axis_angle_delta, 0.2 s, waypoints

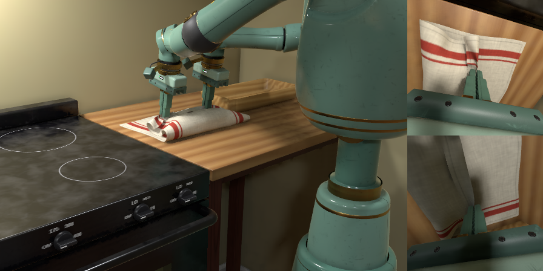R 521 -87 50, 14 -3 -99, 98 -17 14, 2. L 549 74 52, 14 -2 -99, 98 -17 14, 2. Base. Camera -438 1175 472, 58 -75 -31, -79 -62 2

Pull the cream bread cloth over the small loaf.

right position: 0.2 0.0 -0.6; rotation: 0.05 0.62 0.78 0.6; gripper: 0.0
left position: 0.2 0.1 -0.7; rotation: -0.17 -0.98 0.05 0.1; gripper: 0.0
base: 0.0 0.0 0.0
